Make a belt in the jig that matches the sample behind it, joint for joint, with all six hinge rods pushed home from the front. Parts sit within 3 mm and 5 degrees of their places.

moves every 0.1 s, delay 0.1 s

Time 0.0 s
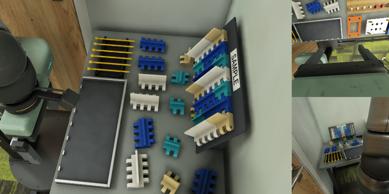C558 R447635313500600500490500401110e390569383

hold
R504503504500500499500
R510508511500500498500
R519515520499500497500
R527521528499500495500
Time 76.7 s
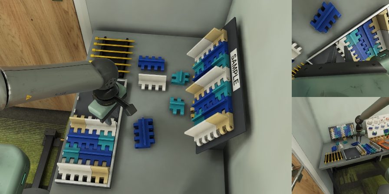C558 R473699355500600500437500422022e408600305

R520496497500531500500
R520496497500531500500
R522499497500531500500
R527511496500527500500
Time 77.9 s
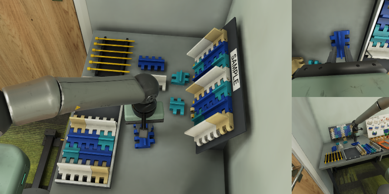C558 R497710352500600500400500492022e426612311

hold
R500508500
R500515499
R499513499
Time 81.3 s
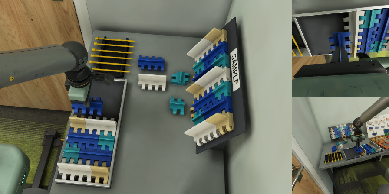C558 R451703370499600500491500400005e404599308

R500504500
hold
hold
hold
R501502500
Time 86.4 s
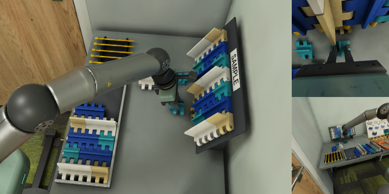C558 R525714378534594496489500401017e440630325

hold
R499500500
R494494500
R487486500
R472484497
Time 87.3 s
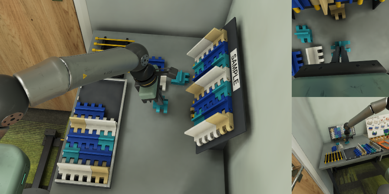C558 R508707376535594497489500401005e427616321

R446492490
R446492490
R449492490500499501500
R459499493
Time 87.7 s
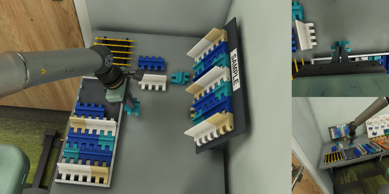C558 R484703371535594497490500401005e411603315

R472506495
R486507498
R495504500
hold
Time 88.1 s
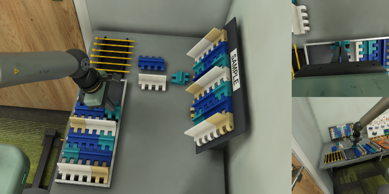C558 R471704368534594497490500400005e402599313

hold
R500500500
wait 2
R499501500
R497503500
R496504501
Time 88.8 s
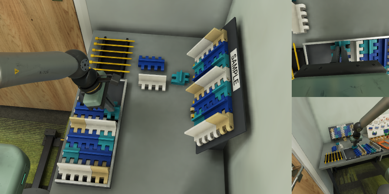C558 R470705368534594497490500400005e403599313

R497505500
R499506500
R500506500
R500505500
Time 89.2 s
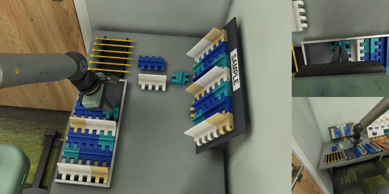C558 R469708369534594497490500400005e403600314

R500505500
R500505500
R500506500
R500505500
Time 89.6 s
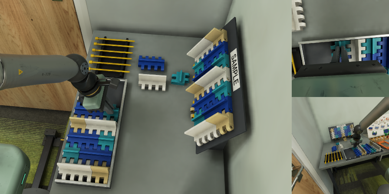C558 R469710369534594497490500400005e404600314

R500503500
hold
hold
R500500500500500500517
hold
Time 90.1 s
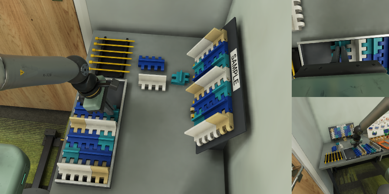C558 R469711369534594497490500400005e405600315

hold
hold
R500496500
R501486501
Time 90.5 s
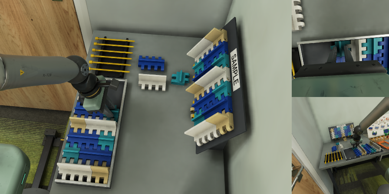C558 R469711369534594497490500400022e405600315

R509480506500496500500
R526485516500490500500
R540493524499485500500
R545497529500483500500
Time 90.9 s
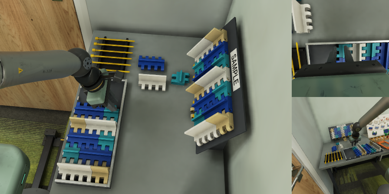C558 R475705372534594500498500400022e406601314

R546498530500482500500
R547498530500481500500
R548499530501482500500
R548499530501482500500
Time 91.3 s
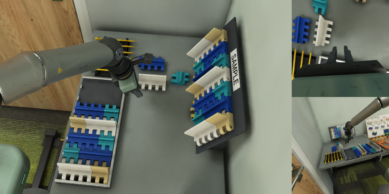C558 R495703385532594508525500403022e422611318

R547499531500482499500
R547498531500482499500
R544499529501483499500
R539503525501485499500
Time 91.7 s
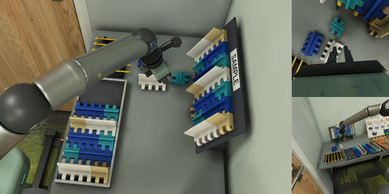C558 R516702399529594516550500414022e439629324

R533505521501487499500
R521513514500492499500
R508519505500497499500
R501513501
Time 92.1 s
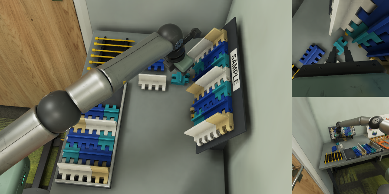C558 R530706407525594522566500425022e448650334

R501505500
hold
hold
hold
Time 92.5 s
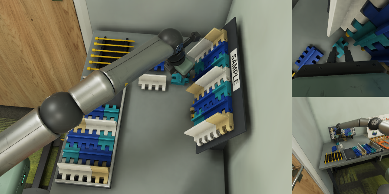C558 R530709408526594523566500425022e448651334

R499500500500500500518
hold
hold
hold
R500503500
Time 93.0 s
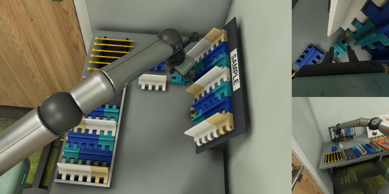C558 R530709408526594523566500425040e448651334

R500511501
R500514501
R500510501
R500504500
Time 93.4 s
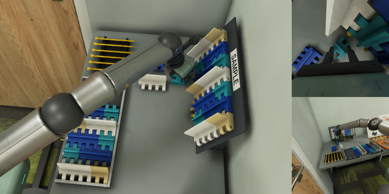C558 R530713408526594523566500425040e448651334

hold
hold
R500500500500500500460
hold
hold
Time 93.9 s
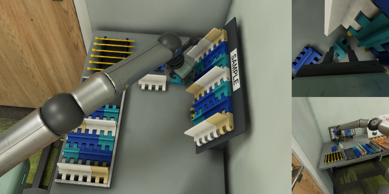C558 R530714408526594523566500425022e449652334

hold
R500500501
R498495507
R494488515
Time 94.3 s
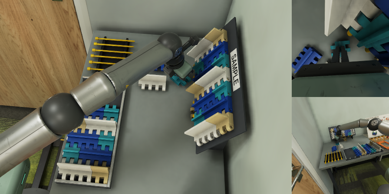C558 R530714408526594523566500425005e449652334

R488478525
R482472529500502500500
R475476518500505500500
R470483500500508500500e490459483
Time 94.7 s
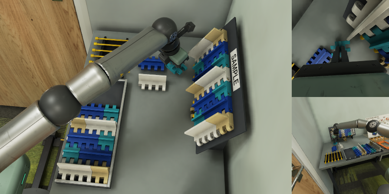C558 R525705418526594522565500424005e445654342

R466486490500509500500
R460487484500511501500
R454487479500513501500
R451488476500514501500
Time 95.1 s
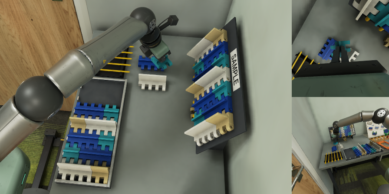C558 R510699415529594518554500416005e438633333

R450489477499514501500
R451488476499514501500
R451487477500514501500
R451488477500514501500
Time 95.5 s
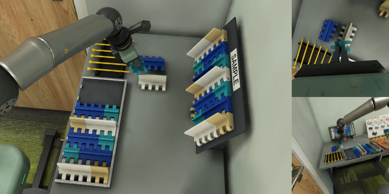C558 R486693403532594511532500405005e417610323

R450488477499514500500
R450488477499515500500
R451488478499515501500
R451490477499514501500
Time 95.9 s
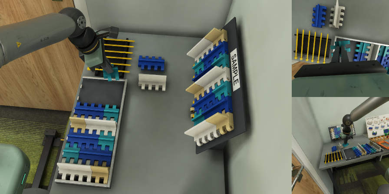C558 R466688394535594505513501401005e403601318

R452495478500513501500
R464516484500510500500
R478537491499506500500
R490543497499503501500
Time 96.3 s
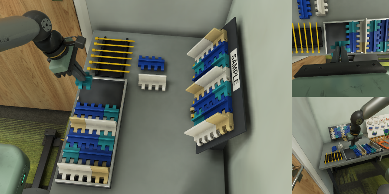C558 R447688385535594498493501400005e390595312

R497536499
R500524500
R500512500
hold
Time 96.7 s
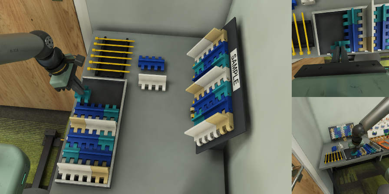C558 R445704384534594497490500400005e394598317

hold
hold
R500501501
R502503500
R504504500
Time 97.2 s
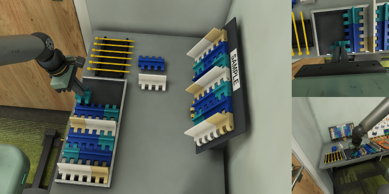C558 R445705384534594497490500400005e395598318

R504504500
R502504500
R501505500
R500506500
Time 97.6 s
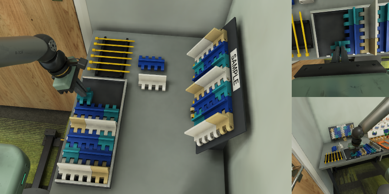C558 R446707384534594497490500400005e396599319

R500506500
R500505500e505501500
R500505500
R500506499
